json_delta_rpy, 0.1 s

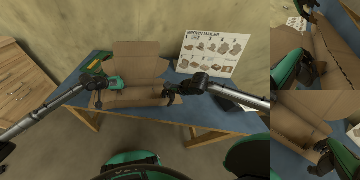R 388 -240 845, -18 10 -98, 98 -5 -19, 54, tips 15 13 124, 21 80 126, 4 83 125, -12 81 122, -28 84 109. L 514 22 842, 49 -5 -87, -7 99 -9, 0, tips 18 -42 101, 19 -57 107, 7 -45 62, -10 -43 56, -22 -42 51. Base. Head -9 43. Camera 135 -13 1279, 63 -11 -77, -15 -99 2

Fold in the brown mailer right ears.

{"right": {"position": {"x": 2.6, "y": 12.3, "z": -0.1}, "rotation": {"roll": -1.3, "pitch": -0.7, "yaw": -3.8}, "grip": 0.59, "thumb": {"thumb_x": 0.0, "thumb_y": 1.3, "thumb_z": 0.0}, "middle": {"middle_x": 0.0, "middle_y": -1.8, "middle_z": 0.0}, "ring": {"ring_x": 0.2, "ring_y": -1.3, "ring_z": 0.0}, "little": {"little_x": 0.0, "little_y": -1.6, "little_z": 0.0}}}
